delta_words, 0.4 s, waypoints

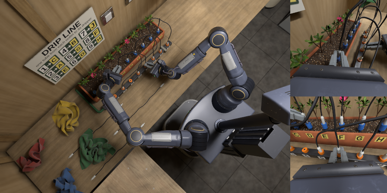R 15 1233 481, -73 50 46, 53 0 85, 11. L -167 1171 436, 29 50 82, 94 0 -33, 11. Base. Camera 1307, 0 98 21, 100 0 0

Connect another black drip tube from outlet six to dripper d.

R right 1 down 9 tipaway 0 close 11 L right 1 down 9 close 11 B500500500
